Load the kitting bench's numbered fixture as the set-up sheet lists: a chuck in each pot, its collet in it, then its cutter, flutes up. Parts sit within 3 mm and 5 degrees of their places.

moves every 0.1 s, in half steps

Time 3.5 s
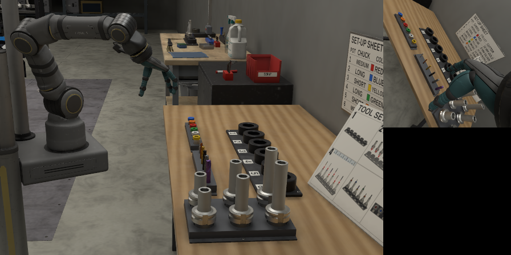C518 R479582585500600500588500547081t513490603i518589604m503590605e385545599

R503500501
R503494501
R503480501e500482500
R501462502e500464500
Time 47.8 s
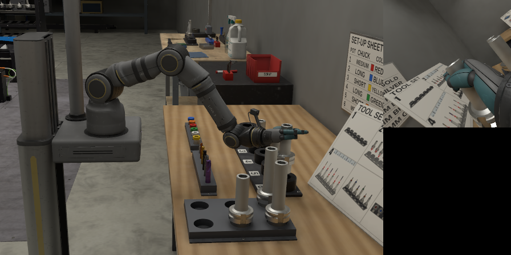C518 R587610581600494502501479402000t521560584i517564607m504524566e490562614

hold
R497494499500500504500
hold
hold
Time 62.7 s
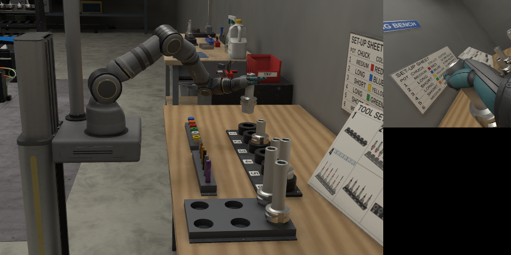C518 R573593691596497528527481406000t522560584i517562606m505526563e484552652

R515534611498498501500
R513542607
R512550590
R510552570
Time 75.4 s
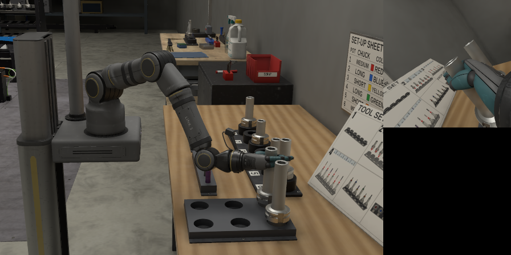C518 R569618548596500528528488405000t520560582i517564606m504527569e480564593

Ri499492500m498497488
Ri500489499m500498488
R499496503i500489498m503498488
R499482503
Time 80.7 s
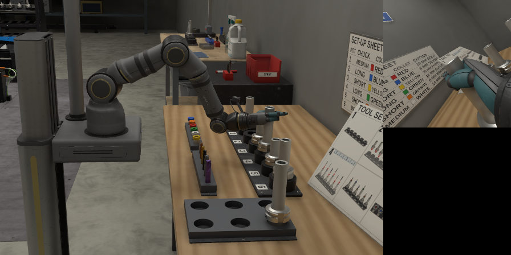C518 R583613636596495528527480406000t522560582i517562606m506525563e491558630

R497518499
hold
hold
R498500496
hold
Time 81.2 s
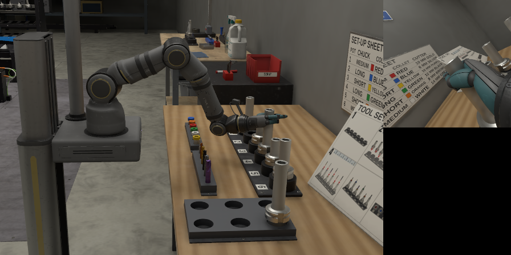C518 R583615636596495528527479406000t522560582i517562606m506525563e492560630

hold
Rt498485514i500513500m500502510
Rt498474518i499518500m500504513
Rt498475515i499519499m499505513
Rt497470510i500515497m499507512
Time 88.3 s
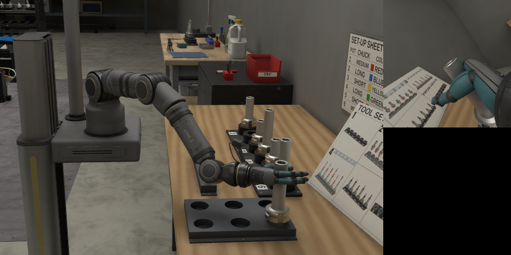C518 R571618522597500523523488403065t513500604i520578605m506578606e477579584

Rt503526500i498483500m497487501
Rt503528499i498485500m498483497
Rt504532492i499493500m500483495
Rt505532485m501483494
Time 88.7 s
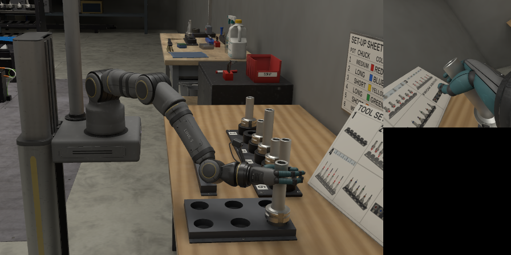C518 R571618522597500523523488403011t517535601i518561605m503556602e477579584

R501500502t505530482i500499500m501484493
Rt504525480i500499500m500485491
Rt503519482m500486490
Rt503516482i500498500m501488489
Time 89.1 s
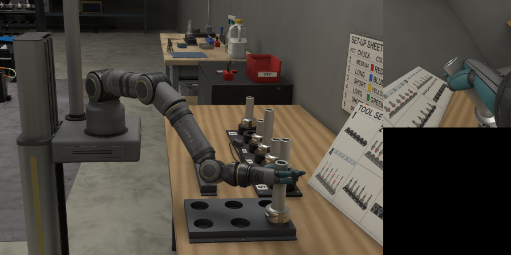C518 R571618523597500523523488403000t521559585i518562605m504537591e477579584

Rt502514484m501489488
Ri500496499m500490487
Ri500494499m500492487
Ri500493499m499493487
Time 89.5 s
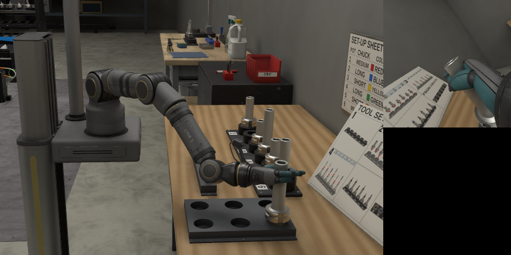C518 R571618523597500523523488403000t520560585i518561605m505527577e477579584

Ri500493499m499494487
hold
Ri500500501m501498491
Rm502497488
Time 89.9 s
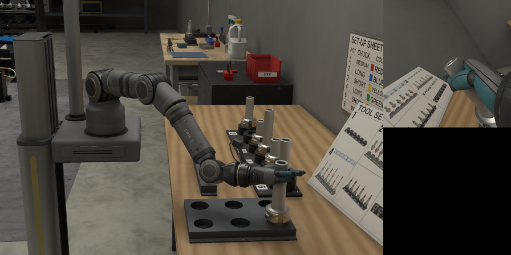C518 R571618522597500524523488403000t520559584i518563606m504526571e477579584

Rm502497487
Ri499496500
Ri499493499m502497488
R499496498
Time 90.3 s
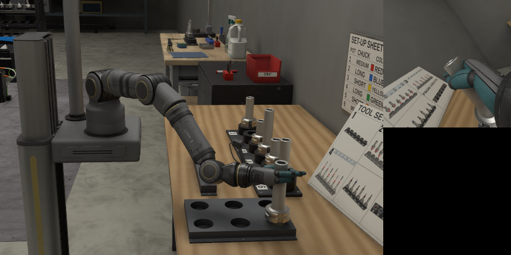C518 R571618522597500524524488404000t521560583i517563606m506527567e477579584

R500482500
R499464503
R500450504500502500500
R496444510
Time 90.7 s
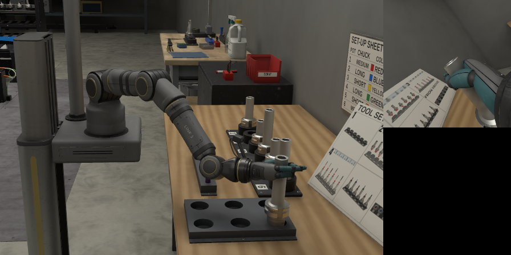C518 R571613522597499523523488403000t521560583i517563606m506526565e476576585

R491452530499500503500
R486458554499500503500i500494499
R483458583i499493499
R481456604m501498492e495408550
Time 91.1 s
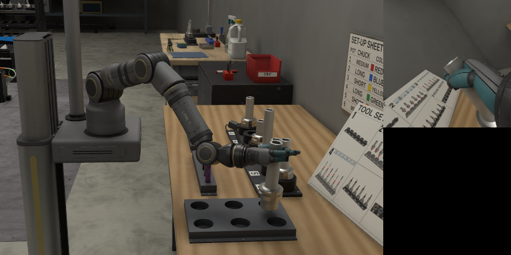C518 R569607531597498522522488403000t522560583i517563605m506526565e475564588

R480452617496498502500
R482450621
R485450622
R489450622
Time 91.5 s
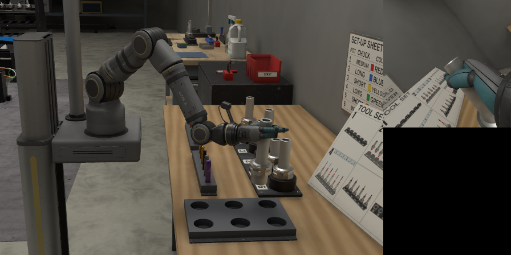C518 R565598555597498522522487403000t522560583i517563605m507526564e473548599

R491450621497498503500
R493450621496498502500
R495450622
R497450621
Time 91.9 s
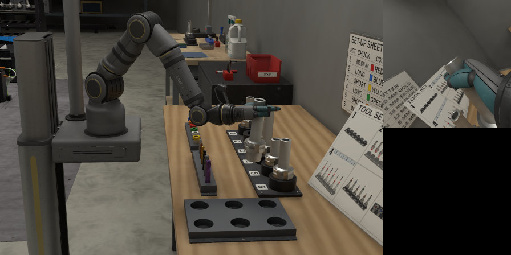C518 R564590578597497523522485404000t522560583i517563605m507526564e468538610

R500452622496498502500
R502454621
R502456623
R504456622497500503500
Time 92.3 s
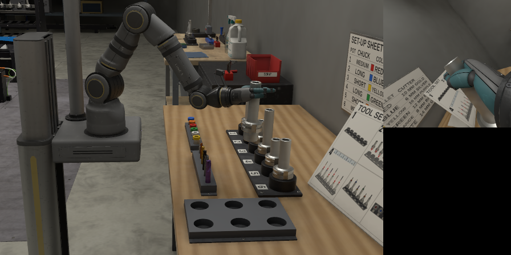C518 R564582601597496523522484404000t522560583i517563605m507525564e463531620

R504458622
R508462621496500502500
R509466622
R511468623
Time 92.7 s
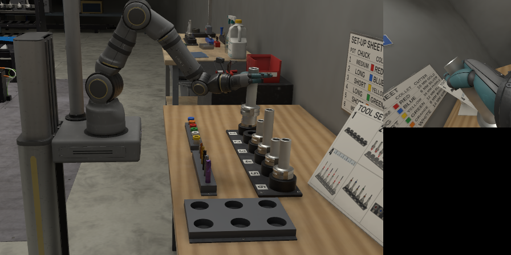C518 R565576625597496523522483404000t522560583i517563605m507525564e461529628

R513472623
R515478622497500503500
R518486623
R519492622
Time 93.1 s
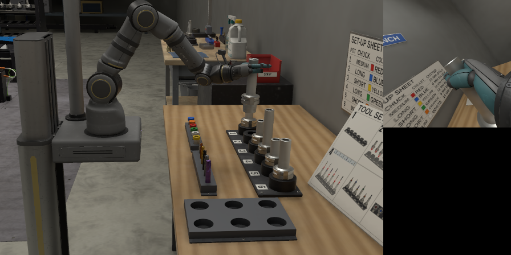C518 R569573648597496523522482404000t522560583i517563605m507525564e465531634

R521500621497498503500
R523510621
R525526615
R527542608498500501500
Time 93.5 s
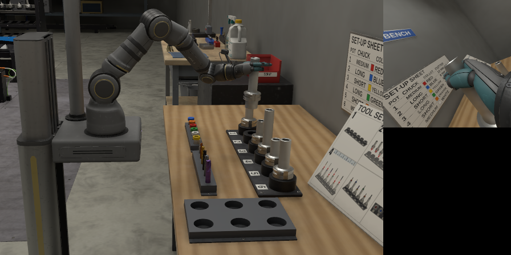C518 R574577672597496523522481404000t522560583i517563605m507525564e475539642

R526560596
R524576581
R519588559497498503500
R514592538496498502500
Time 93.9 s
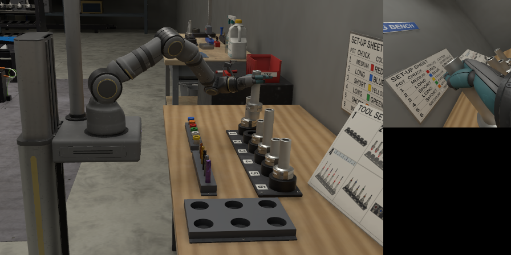C518 R578593687597495523521480404000t522560583i517563605m507525564e485554652

R507576517
R502552504
R499522498
hold
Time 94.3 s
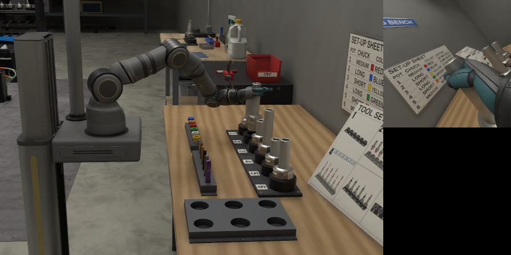C518 R579603688597494523521479405000t522560583i517563605m507525564e488564656

hold
R497494497
hold
R498494496499500507500
